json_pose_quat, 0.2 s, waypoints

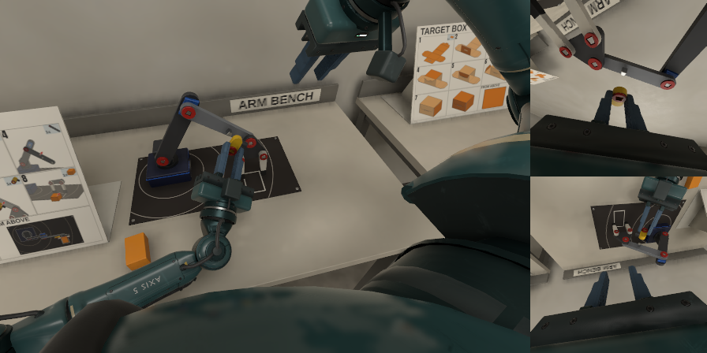R 380 -300 345, 56 3 -83, 10 99 10, 36. L 464 -189 168, 72 -61 33, 35 73 58, 22. Base. Head -32 48. Camera 96 -42 521, 57 -35 -74, -53 -85 0
{"right": {"position": [0.380, -0.300, 0.345], "rotation": [0.291, 0.060, 0.954, 0.032], "gripper": 0.036}, "left": {"position": [0.464, -0.189, 0.168], "rotation": [0.814, 0.366, 0.451, -0.015], "gripper": 0.022}, "base": [0.000, 0.000, 0.000], "head": [-0.557, 0.837]}

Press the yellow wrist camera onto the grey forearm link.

{"left": {"position": [0.472, -0.196, 0.168], "rotation": [0.825, 0.359, 0.435, 0.033], "gripper": 0.000}, "head": [-0.555, 0.837]}
